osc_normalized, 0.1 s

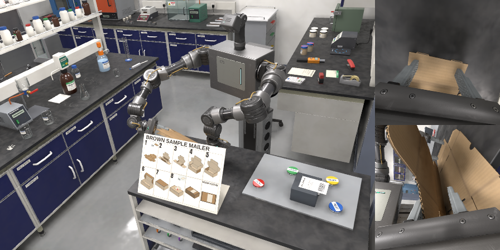R 546 -155 970, -44 86 -25, 52 2 -85, 43. L 483 177 905, 0 0 -100, 100 1 0, 80. Base. Camera 1415 1117 1995, -53 -65 -54, -73 68 -9

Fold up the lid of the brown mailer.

[0.016, -0.002, -0.045, -0.012, 0.078, 0.002, 0.29, 0.000, 0.000, 0.000, 0.000, 0.000, 0.000, -0.46, 0.000, 0.000, 0.000]
